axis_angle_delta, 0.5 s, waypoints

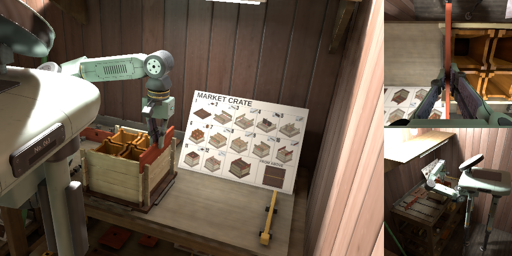R 503 -216 197, 0 0 -100, 15 99 0, 8. Base. Camera -379 -470 663, 90 15 -41, 19 -98 6

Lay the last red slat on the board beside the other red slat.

position: 0.0 0.1 2.5; gripper: 0.0
base: 0.0 0.0 0.0
